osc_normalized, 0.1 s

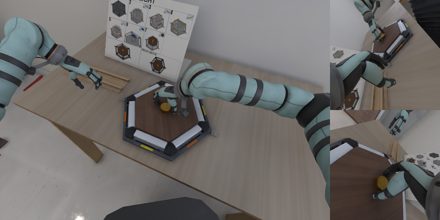R 476 -68 54, 2 1 -100, 69 73 2, 59, tips 13 4 105, 18 75 105, 3 76 105. L 569 196 98, 0 0 -100, 12 99 0, 41, tips 13 -12 105, 17 -66 105, 3 -67 105. Base. Head -8 46. Camera 144 -11 497, 58 -10 -81, -14 -99 2

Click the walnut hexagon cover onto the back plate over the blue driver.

[-0.008, -0.009, 0.059, 0.000, 0.000, 0.000, -0.49, 0.000, 0.000, 0.000, 0.000, 0.000, 0.000, 0.000, 0.000, 0.000, 0.000, 0.000, 0.000, 0.000, 0.000, 0.000, -0.03, 0.000, 0.000, 0.000, 0.000, 0.000, 0.000, 0.000, 0.000, 0.000, 0.000, 0.000, 0.000, 0.000, 0.000]
